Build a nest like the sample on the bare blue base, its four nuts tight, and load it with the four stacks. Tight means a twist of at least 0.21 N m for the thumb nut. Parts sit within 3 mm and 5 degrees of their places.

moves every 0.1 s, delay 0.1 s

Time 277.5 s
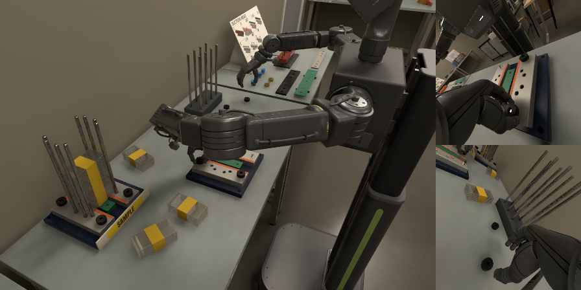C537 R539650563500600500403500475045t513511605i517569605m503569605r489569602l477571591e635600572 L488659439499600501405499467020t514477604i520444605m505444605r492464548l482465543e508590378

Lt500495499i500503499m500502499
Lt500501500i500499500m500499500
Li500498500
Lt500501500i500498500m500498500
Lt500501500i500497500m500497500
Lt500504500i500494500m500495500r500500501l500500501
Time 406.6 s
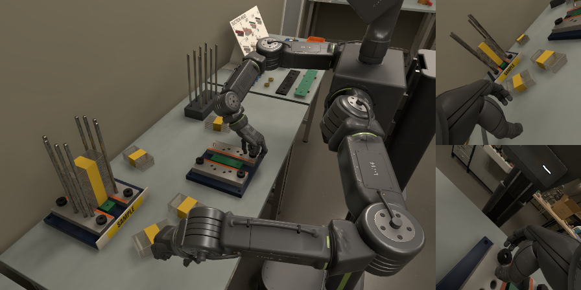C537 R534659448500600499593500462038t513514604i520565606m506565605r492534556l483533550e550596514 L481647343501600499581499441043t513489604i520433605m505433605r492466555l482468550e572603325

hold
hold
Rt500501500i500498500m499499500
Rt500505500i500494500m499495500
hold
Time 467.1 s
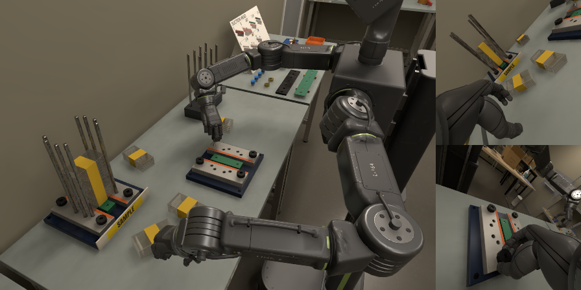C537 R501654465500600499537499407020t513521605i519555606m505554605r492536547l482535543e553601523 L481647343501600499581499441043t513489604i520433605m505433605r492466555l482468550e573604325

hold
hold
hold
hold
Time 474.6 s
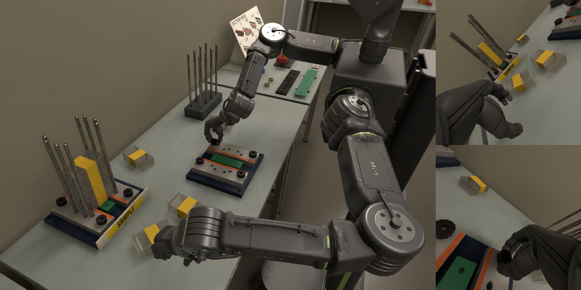C537 R501658464501600500425500566020t512520604i519554605m505553605r492536547l482535543e551583512 L481647343501600499581499441043t513489604i520433605m505433605r492466555l482468550e572603325

R502499500500516501500e499488477
hold
hold
hold
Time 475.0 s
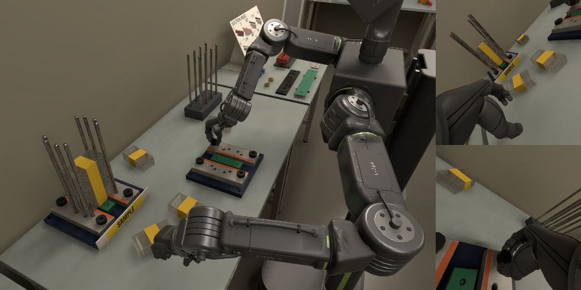C537 R501657464500600500437500578020t512521604i519554605m505553605r492536547l482535543e550578504 L481647343501600499581499441043t513489604i520433605m505433605r492466555l482468550e572603325

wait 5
Rt502510498i499494498m500497499
Rt500499500i500499500m500499500
Ri500501500m500501500
Rt500498500i500501500m500502500
Rt500498500i500502500m500502500
Rt500497500i500502500m500503500
Rt500493500i499510500m500509500r500500502l500500501
Rt501496500i500508500r500499503l501498505
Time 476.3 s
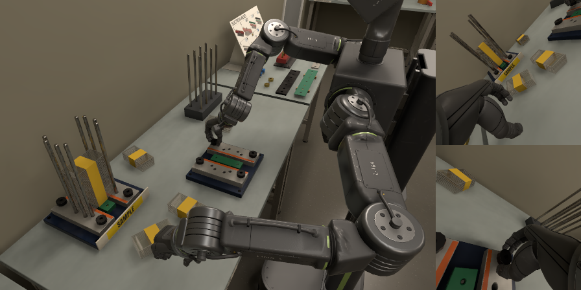C537 R501657464500600500437500578027t512517604i520557606m505557605r492536547l482535543e550578503 L481647343501600499581499441043t513489604i520433605m505433605r492466555l482468550e573603325

Rr500498506l500499504
Rl500499502
Rr500500503l500500501
Rr500500502l500500501
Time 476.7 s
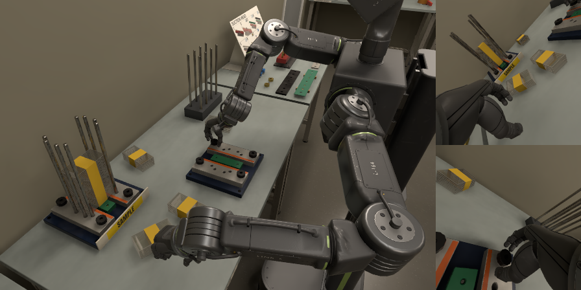C537 R501657464500600500437500578039t513513604i520565606m505565605r492534553l482533547e550578503 L481647343501600499581499441043t513489604i520433605m505433605r492466555l482468550e572603325

Rt500501500r500500502
Rl500500501
R502498500l501499502
R502495500
R502490501l500500501
R501484502l500500501e503488501
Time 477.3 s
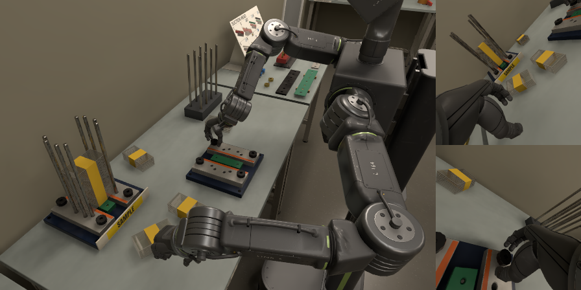C537 R501657464500600500437500578038t513514604i520565606m505565605r492534555l482532549e550578504 L481647343501600499581499441043t513489604i520433605m505433605r492466555l482468550e572603325

R502479507499498500500
R504476513499495500500
R509475522499491500500e510485533
R514474531500487500500e515487545
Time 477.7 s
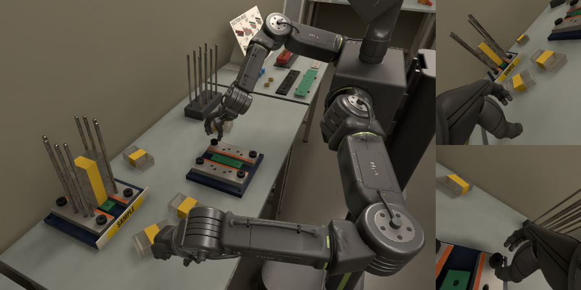C537 R501651466500600500435500576038t513514604i520565606m505565605r492534555l482532550e552573506 L481647343501600499581499441043t513489604i520433605m505433605r492466555l482468550e572603325

R517474538500484500500e520485552
R518474541500483500500e525482552
R517475542500483500500e530481550
R517477543500483499500e534483549
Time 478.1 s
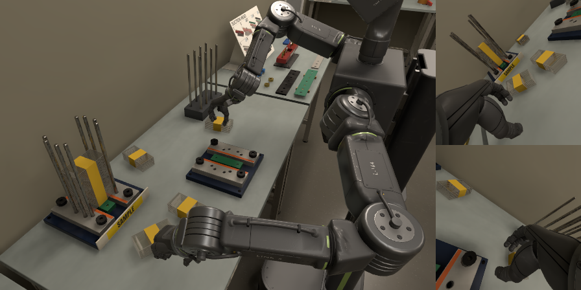C537 R506642477499600499423500564038t513514604i520565606m505565605r492534555l482532550e558567523 L481647343501600499581499441043t513489604i520433605m505433605r492466555l482468550e572603325

R517479544500483499500
R517480545500483499500
R516483547500484500500
R514484547500485500500
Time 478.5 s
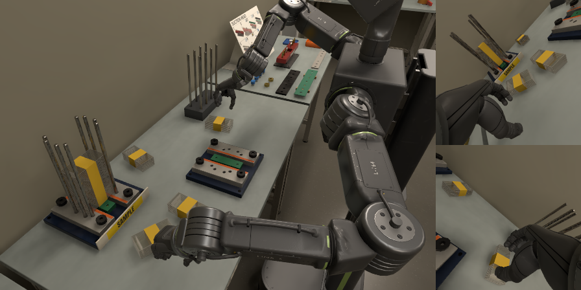C537 R511635492500600499412500547038t513514604i520565606m505565605r492534555l482532550e571562541 L481647343501600499581499441043t513489604i520433605m505433605r492466555l482468550e572603325

R513485547501485500500e547499537
R513484546500484500500e548500533
R514483546500484500500
R514482546500484500500
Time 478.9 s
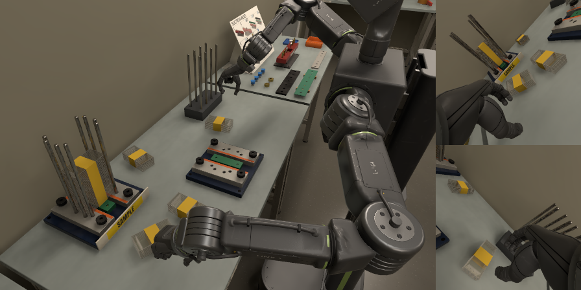C537 R515629508500600500404500529038t513514604i520565606m505565605r492534555l482532550e587562555 L481647343501600499581499441043t513489604i520433605m505433605r492466555l482468550e572604325

R514483546500485500500
R513484544500486500500
R511487538500488500500
R509490529501490500500
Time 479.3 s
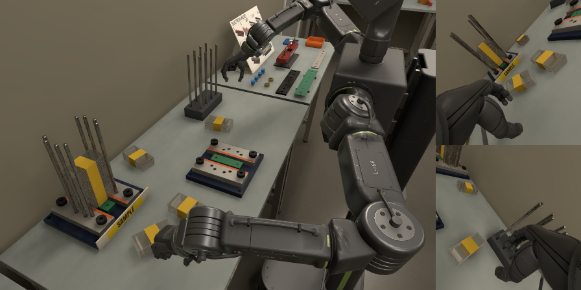C537 R519624524500600499401500511038t513514604i520565606m505565605r492534555l482532550e604565565 L481647343501600499581499441043t513489604i520433605m505433605r492466555l482468550e572603325

R506494518
R503497509501497500500
hold
R501499501
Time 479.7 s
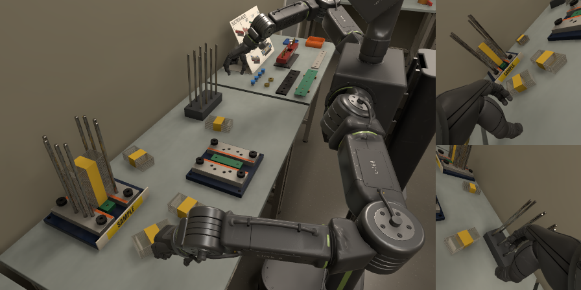C537 R521621532500600500400500502038t513514604i520565606m505565605r492534555l482532550e611568567 L481647343501600499581499441043t513489604i520433605m505433605r492466555l482468550e572603325

hold
hold
R502498500e500495499 L501497500
R502493500e500490499 L501492500e500494500
R501485500e500483499 L501485501e500487500
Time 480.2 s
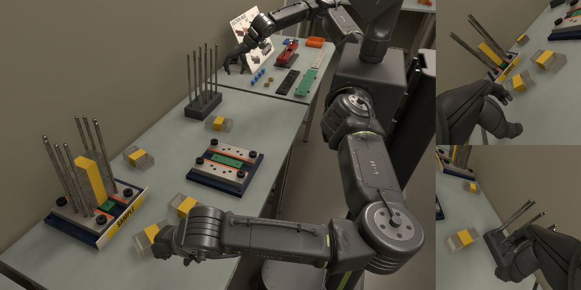C537 R521621532500600500400500502038t513514604i520565606m505565605r492534555l482532550e611568567 L481647343501600499581499441043t513489604i520433605m505433605r492466555l482468550e572603325

R501477500e500478499 L502477501e500480500
R501470501e500475499 L502470501e500476500
R502471501e500475500 L502469500e500475500
R502471501e500474500 L501470500e499474500
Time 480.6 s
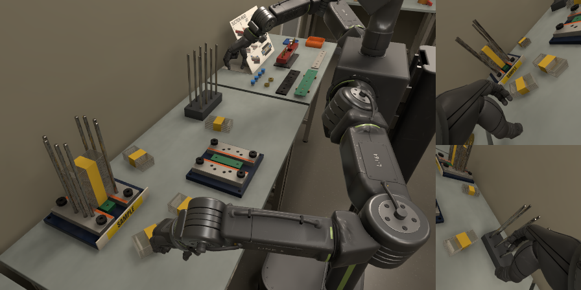C537 R521614532500600500400500502038t513514604i520565606m505565605r492534555l482532550e611561567 L481640343500600499581499441043t513489604i520433605m505433605r492466555l482468550e572598325

R502473500e500474500 L501473500e499474500
R501475500e499475500 L501475501e499474500
R501476500e499475500 L501476501e500475500
R501475501e499475500 L502474501e500474500
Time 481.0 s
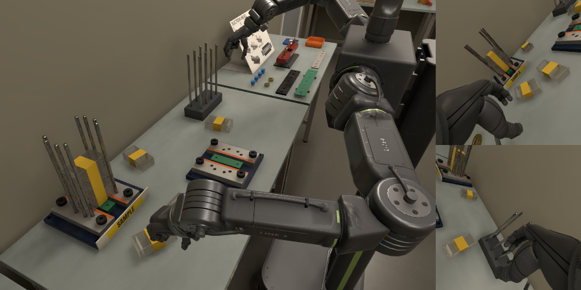C537 R521604532500600500400500502038t513514604i520565606m505565605r492534555l482532550e611552567 L481631343501600499581499441043t513489604i520433605m505433605r492466555l482468550e572589325

R502473501e500474500 L502473500e500474500
R502474501e500474500 L502473500e500474500
R502474500e500474500 L501474500e499474500
R501476500e499475500 L501475500e499474500
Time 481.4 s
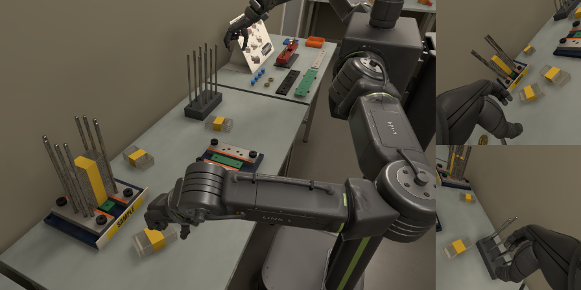C537 R521596532500600500400500502038t513514604i520565606m505565605r492534555l482532550e611543567 L481622343501600499581499441043t513489604i520433605m505433605r492466555l482468550e572580325

R501480500e498477500 L501480501e499475500
R501488501e499484501 L501487501e500483500
hold
hold
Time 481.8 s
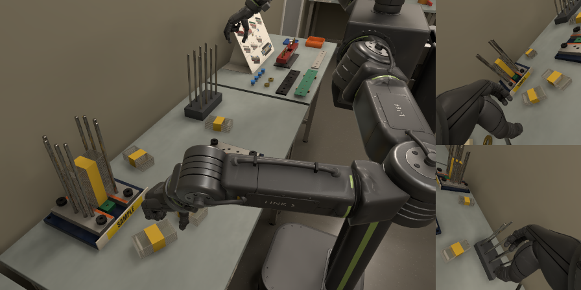C537 R521589532500600500400500502038t513514604i520565606m505565605r492534555l482532550e611535567 L481615343501600499581499441043t513489604i520433605m505433605r492466555l482468550e572571325

hold
hold
L503499506500498500500t500499500i500501500m500501500
L504500513500496500500t500496500i499502500
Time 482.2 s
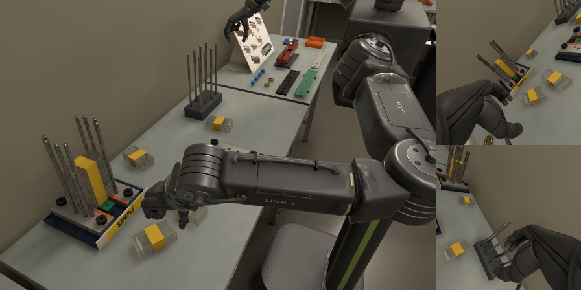C537 R521589532500600500400500502038t513514604i520565606m505565605r492534555l482532550e611535567 L481615343501600499581499441043t513489604i520433605m505433605r492466555l482468550e572571325

L506502525500492500500t500487498i499506499m500505499r500500499l500499498
L508503536500489500500t500496500i500502500m500502500r500501500l500500499
L509505544500487501500t500502500
L510506548500486501500m500499501r500500501l500500501e500496500
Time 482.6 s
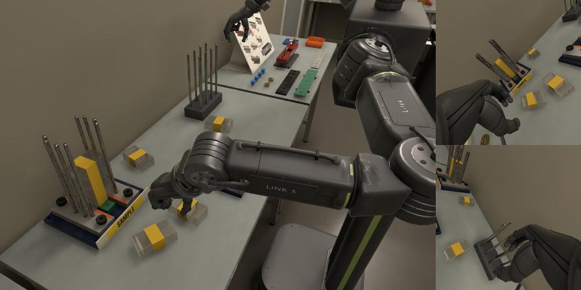C537 R521589532500600500400500502038t513514604i520565606m505565605r492534555l482532550e611535567 L483616352501600499586498450032t513481604i520437605m505436605r492466555l482467549e574570325

L510507549501485501500i500499500e496498500
L511507549501485500500e490498501
L511506549501485500500e484498502
L511504549501485500500e479498503
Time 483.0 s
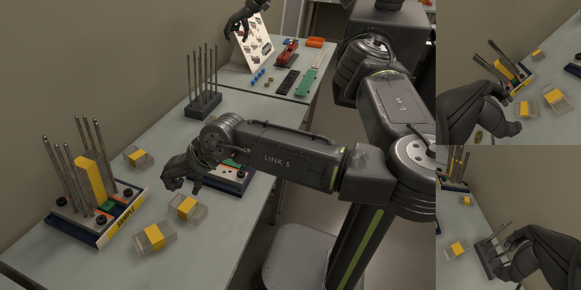C537 R521589532500600500400500502038t513514604i520565606m505565605r492534555l482532550e611535567 L486619369501600499594499465038t513486604i520436605m505436605r492466556l482467550e573569325

L511505550501484501500
L511507550501484501500
L510507550500484500500
L510507550500485500500
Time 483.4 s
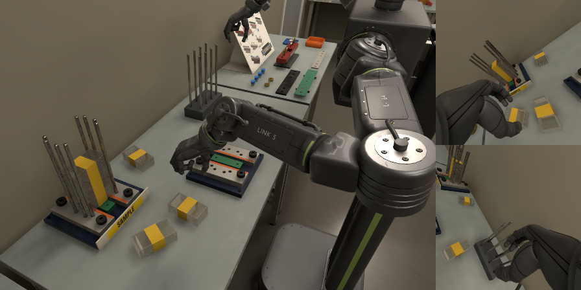C537 R521589532500600500400500502038t513514604i520565606m505565605r492534555l482532550e611535567 L489621386500600499599500484038t513486604i520436605m505436605r492466556l482467550e564568326

L509506550500485500500
L509506549501484500500
R502499500 L509508549501483500500
Re501500500 L510511552501483500500e430481551
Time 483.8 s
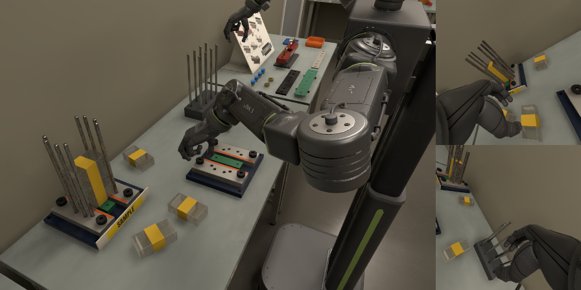C537 R521589532500600500400500502038t513514604i520565606m505565605r492534555l482532550e611535567 L492624403501600499600499502038t513486604i520436605m505436605r492466556l482467550e545564333

L510513551501483500500e428464569
L509512548500482500500e433450583
L508512544499480501500e444449594
L508513544499480501500e457461598
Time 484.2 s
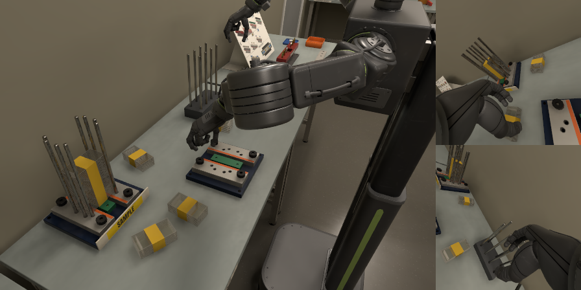C537 R521588532500600500400500502038t513514604i520565606m505565605r492534555l482532550e611534567 L495629421501600500597499523038t513486604i520436605m505436605r492466556l482467550e521553354

L508514546499480500500e469475596
L509514547500480500500e479487590
L509515547500480500500e488496584
L509516547501480500500e496499580
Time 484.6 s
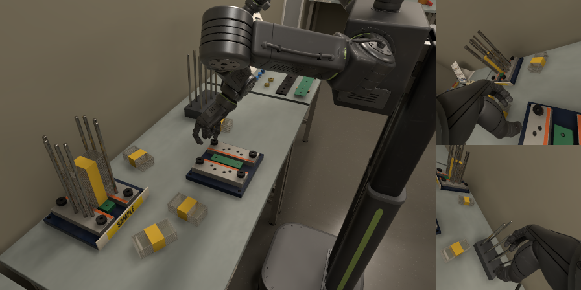C537 R522588532500600500400500502038t513514604i520565606m505565605r492534555l482532550e611535567 L497634437501600499589500546038t513486604i520436605m505436605r492466556l482467550e508543386

L510516548501481500500e503500578
L511515548501481500500e508502574
L511515545500482500500e510510563
L509516539500484500500e508518548
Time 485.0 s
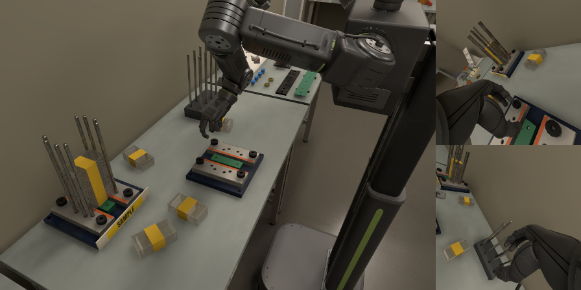C537 R522588532500600500400500502038t513514604i520565606m505565605r492534555l482532550e612535567 L500639453501600500576500565038t513486604i520436605m505436605r492466556l482467550e508543414

L506519528500488500500e506523533
L504521517501492500500
L502523508
L501522503
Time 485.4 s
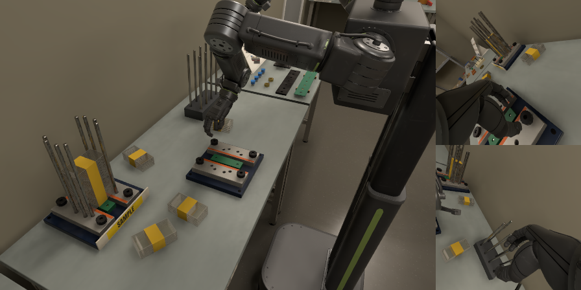C537 R522589533500600500400500502038t513514604i520565606m505565605r492534555l482532550e612535567 L502646463501600499566500576038t513486604i520436605m505436605r492466556l482467550e510549428

L500518500
L500514498
hold
L501503498
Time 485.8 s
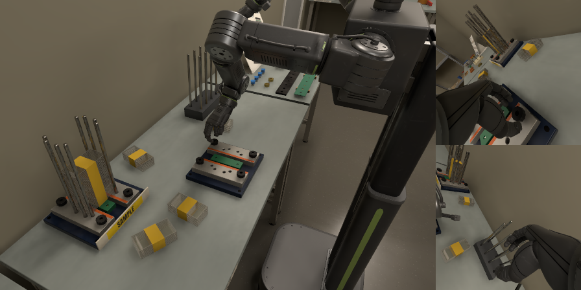C537 R522589532500600500400500502038t513514604i520565606m505565605r492534555l482532550e612535567 L502653464501600500565500576038t513486604i520436605m505436605r492466556l482467550e510555430

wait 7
L500499498
hold
L500500498
L500500498
hold
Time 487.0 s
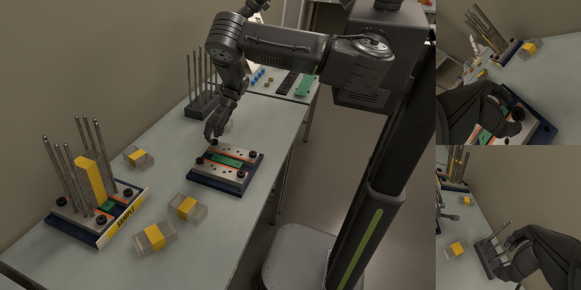C537 R522589532500600500400500502038t513514604i520565606m505565605r492534555l482532550e612535567 L502653464501600500565500576038t513486604i520436605m505436605r492466556l482467550e510556430

hold
L500504500
L499509500
L499512500
L500512499
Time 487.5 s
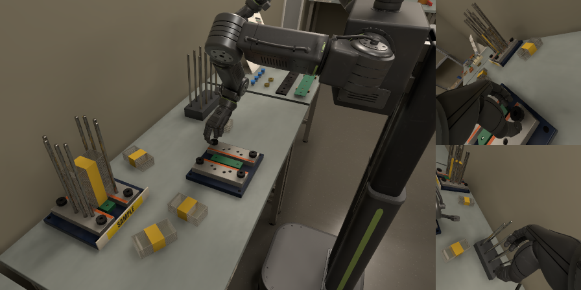C537 R522588532500600500400500502038t513514604i520565606m505565605r492534555l482532550e612535567 L501654464501600500565500576038t513486604i520436605m505436605r492466556l482467550e510557430

L500510499
L501507499
hold
hold
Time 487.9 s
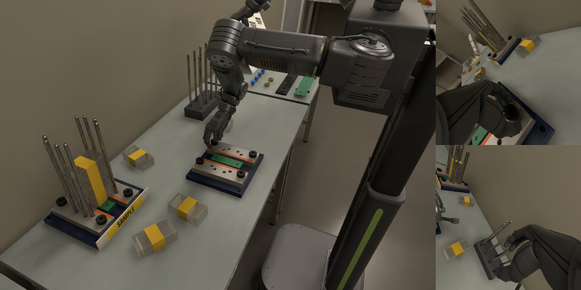C537 R522589532500600500400500502038t513514604i520565606m505565605r492534555l482532550e612535567 L501658464501600500565500576038t513486604i520436605m505436605r492466556l482467550e510560431

L500500499
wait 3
Lt500495500i500504500m500505500
hold
Li500504500m500505499
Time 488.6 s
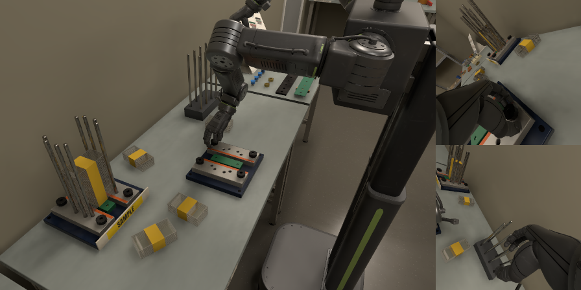C537 R522589532500600500400500502038t513514604i520565606m505565605r492534555l482532550e612535567 L501659464501600500565500576034t513484604i520437605m505438605r492466556l482467550e510560431

Lt500496500i500504500m500505500
Li500504500m500505500
Lt500497500i500504500m500504500
Lt500502500i500504500m500501500
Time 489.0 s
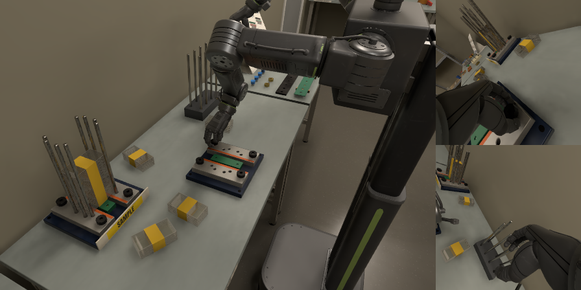C537 R522589532500600500400500502038t513514604i520565606m505565605r492534555l482532550e612535567 L501659464501600500565500576025t513480604i520442605m505443606r492466556l482467550e510560431

Li500504500
Lt500499500i500499500m500501500
Lt500491498i499502499m500504498r500500499l501500499
Lt501486497i499505498m500507497r500500497l501500498
Lt500490498i499504499m500505498
Lt501490498i500505499m500506498l500500498
Lt501489498r500500498l500500498
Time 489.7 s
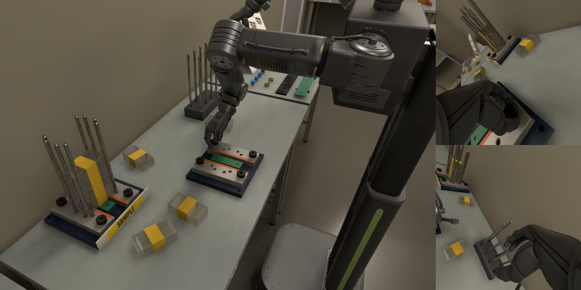C537 R522589532500600500400500502038t513514604i520565606m505565605r492534555l482532550e612535567 L501659464501600500565500576022t513479604i520444605m505444605r492466553l483467548e510560431

L501499499500503500500t501488497i499506499m500507498r500500498
L501499499500509500500t501487497m500508498r500500498l500500498e501495502
L501499499500518500500r500500498e500493500
L501499499500527500500t501486497i499507498r500500498l500499498e495498488
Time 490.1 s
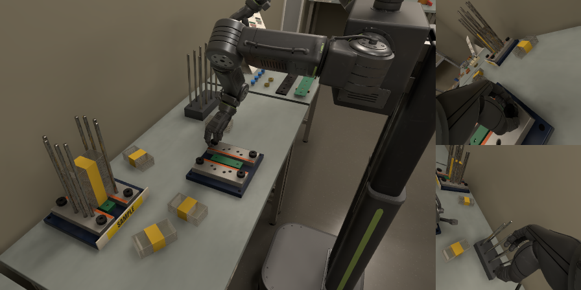C537 R522588532500600500400500502038t513514604i520565606m505565605r492534555l482532550e612535567 L501659464501600500570500572021t513479604i520445605m505445605r492466551l482467546e510560431

L500499499500532500500r500500498e491505477
L500499499500535500500m500508497r500499498l500499498e489508470
L500499499501536500500t500485496e490505471
L500499499501536500500t500483495i499508498m499509496l500499499e492500473
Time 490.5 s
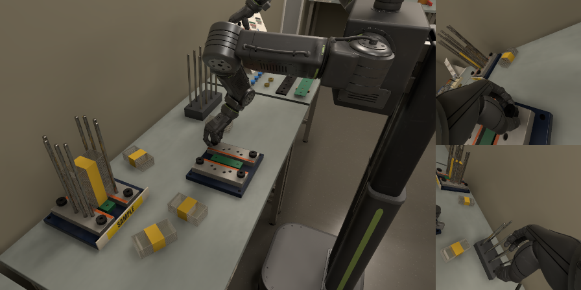C537 R522589532500600500400500502038t513514604i520565606m505565605r492534555l482532550e612535567 L501659464501600499591500541021t514479605i520445605m505445606r492466549l482466544e508560425

L500499499501536500500r500499499l500499499e492502470
L501500499500536500500t500482495i499507498e492508463
L501499499500536500500e493514454
L500499499500536500500e495518450
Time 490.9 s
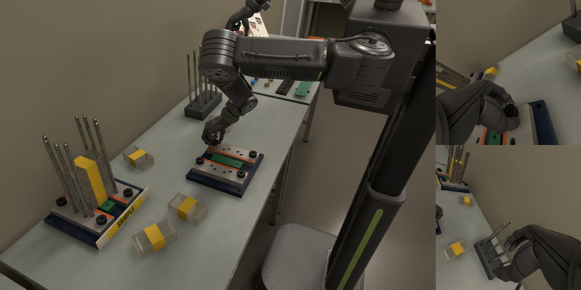C537 R522589532500600500400500502038t513514604i520565606m505565605r492534555l482532550e612535567 L501659464501600499600499498021t514479605i520446605m504446605r492465548l482465543e506561415

L500499499501537500500m501508497r499499499e498518449
L500500498501537500500e501517450
L500499498501536500500e504517452
L500499498501536500500e506515456
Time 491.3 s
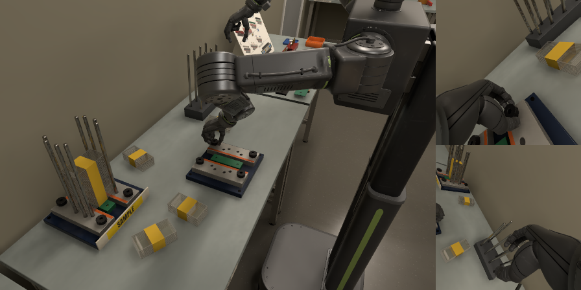C537 R522588532500600500400500502038t513514604i520565606m505565605r492534555l482532550e612534567 L501659464500600499590499456021t514479605i520446605m505446605r491464547l482465543e504567398

L500499498501533500500e506511464
L500499499501527500500e505506475
L500499499501519500500t498483495
hold
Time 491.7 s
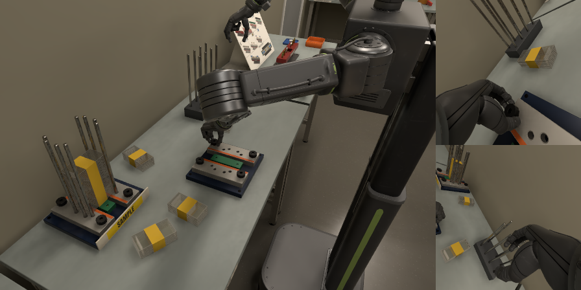C537 R522588532500600500400500502038t513514604i520565606m505565605r492534555l482532550e612535567 L501659463500600499567499426021t514479605i520445605m505446605r491464547l482465543e506571386

hold
hold
hold
hold
Le501506497
